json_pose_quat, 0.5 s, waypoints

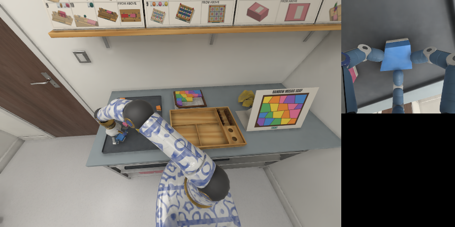R 385 474 26, 0 0 -100, -50 86 0, 37, tips 0 -32 134, 25 15 132, -17 10 131. Base. Camera 14 147 744, 61 -4 -79, -6 -100 0
{"arm": {"position": [0.385, 0.474, 0.026], "rotation": [0.000, -0.260, 0.966, 0.002], "gripper": 0.037, "thumb": [0.000, -0.032, 0.134], "index": [0.025, 0.015, 0.132], "middle": [-0.017, 0.010, 0.131]}, "base": [0.000, 0.000, 0.000]}

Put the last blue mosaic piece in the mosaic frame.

{"arm": {"position": [0.388, 0.471, 0.066], "rotation": [0.001, -0.267, 0.964, 0.002], "gripper": 0.023, "thumb": [0.000, -0.024, 0.130], "index": [0.015, 0.008, 0.127], "middle": [-0.008, 0.005, 0.126]}}
